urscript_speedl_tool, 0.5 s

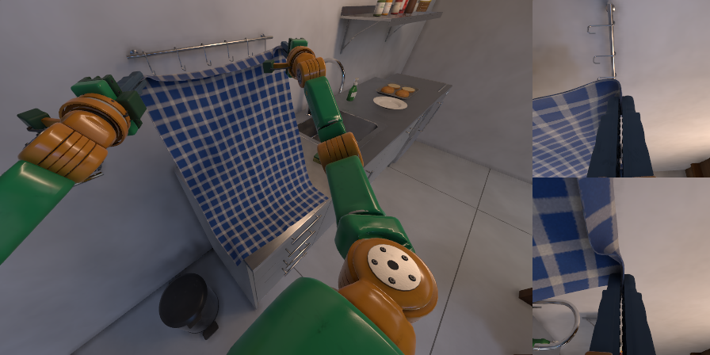R 55 105 669, -19 -5 98, 3 -100 -5, 2. L -256 115 389, -12 -5 99, -6 -100 -6, 2. Head -42 45. Camera 1502, 0 71 70, 100 0 0

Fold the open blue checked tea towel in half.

speedl(in_tool([0.001, 0.015, 0.000, -0.02, -0.01, 0.00]), a=5) # right
rq_move(247) # right
speedl(in_tool([0.000, 0.012, 0.002, -0.03, -0.01, 0.00]), a=5) # left
rq_move(246) # left
set_head([0.00, 0.00])
